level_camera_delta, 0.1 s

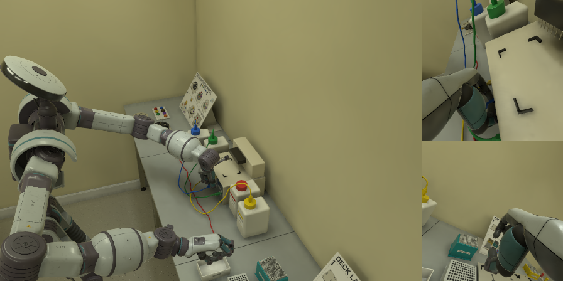R 44 1150 908, 54 84 3, 84 -54 6, 16, tips 24 33 133, 26 84 135, 8 54 93. L -7 1342 1526, 21 97 -15, 51 -24 -82, 0, tips 25 -44 133, 27 -73 136, 9 -56 78. Base. Camera 1394, 0 56 83, 100 0 0

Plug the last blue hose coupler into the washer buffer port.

R502502500500500500499t500500500i499500500m500499500 L504499502500501500499t502482490i504519489m500500500 B500500500
